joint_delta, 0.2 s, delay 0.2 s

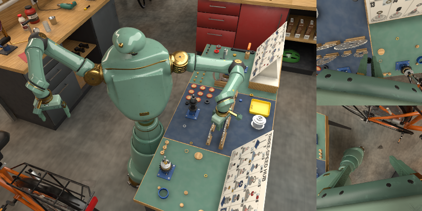R joints 18 138 -9 116 164 -93 39, 306 -419 1269, 0 0 -100, 0 -100 0, 110. L joints 74 77 -66 115 128 -118 -65, 385 390 1084, 0 0 -100, 61 -79 0, 12. Torso joints 407. Base. Camera 1147 38 2143, -68 4 -73, 13 99 -8

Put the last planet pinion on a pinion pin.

R500499499500499501500500 L512338478494482462511495 B500500500
